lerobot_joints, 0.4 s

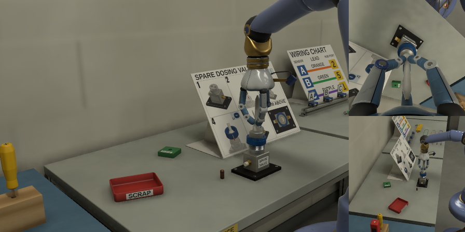R joints 44 11 6 100 -1 69 -109, 382 -258 157, 0 1 -100, 32 95 1, 6, tips 0 -10 147, 9 5 147, -10 6 146. Torso joints 456. Camera 57 733 443, 50 -83 -25, -86 -51 -4
{"j1.pos": 44.1, "j2.pos": 11.0, "j3.pos": 6.0, "j4.pos": 100.1, "j5.pos": -1.0, "j6.pos": 69.5, "j7.pos": -109.0, "grip.pos": 4, "thumb_x.pos": 0.0, "thumb_y.pos": -10.3, "thumb_z.pos": 146.6, "index_x.pos": 9.0, "index_y.pos": 5.2, "index_z.pos": 146.9, "middle_x.pos": -10.4, "middle_y.pos": 5.7, "middle_z.pos": 146.2, "t1.pos": 456.3}

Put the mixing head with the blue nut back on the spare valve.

{"j1.pos": 44.9, "j2.pos": 10.9, "j3.pos": 7.1, "j4.pos": 100.6, "j5.pos": -1.3, "j6.pos": 68.9, "j7.pos": -119.5, "grip.pos": 4, "thumb_x.pos": 0.0, "thumb_y.pos": 6.4, "thumb_z.pos": 137.5, "index_x.pos": -12.2, "index_y.pos": -7.9, "index_z.pos": 131.7, "middle_x.pos": 9.9, "middle_y.pos": -5.8, "middle_z.pos": 132.7, "t1.pos": 456.3}
